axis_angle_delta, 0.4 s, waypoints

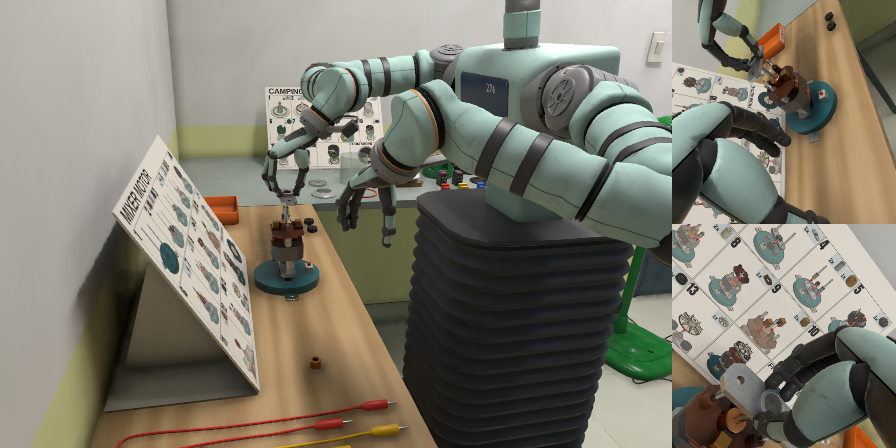R 493 39 184, 1 -1 -100, 100 0 1, 18, tips 13 22 105, 20 53 105, 5 54 105. L 402 256 187, 0 -1 -100, -47 88 -1, 64, tips 13 -1 105, 20 -78 106, 5 -78 105. Base. Camera 594 889 452, -21 -91 -36, -98 21 4

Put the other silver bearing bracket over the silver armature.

right position: 0.1 -0.1 -1.1; rotation: -0.36 -0.93 0.01 1.5; gripper: 0.3; thumb: 0.1 0.7 -0.1; index: 0.0 -0.3 -0.1; middle: 0.0 -0.3 -0.1
left position: 0.0 0.0 0.0; gripper: 6.4; thumb: 0.0 -0.1 0.0; index: 0.0 0.1 0.0
base: 0.0 0.0 0.0
